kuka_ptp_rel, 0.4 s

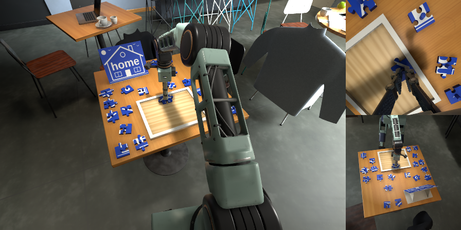R joints 2 57 14 64 -13 60 -72, 666 56 47, 0 0 -100, 100 -10 0, 11. Torso joints 280. Base. Camera -3 123 663, 64 -10 -76, -16 -99 0

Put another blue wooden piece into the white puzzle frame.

PTP_REL {A1 -0.02, A2 0.40, A3 -0.05, A4 0.03, A5 -0.06, A6 -0.38, A7 0.03}
GRIP(30.9)
